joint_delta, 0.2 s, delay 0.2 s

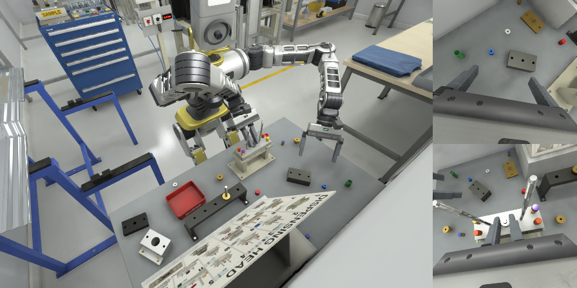R joints 127 2 -115 137 -112 77 139, 334 -17 125, 67 -1 -74, -1 -100 0, 19. L joints 94 55 -102 105 -87 46 -5, 509 158 84, 35 -46 -82, -80 -60 0, 109. Torso joints 338. Base. Camera 722 -428 714, -58 36 -73, 57 82 -5

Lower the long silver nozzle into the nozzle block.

R500500500500500500500515
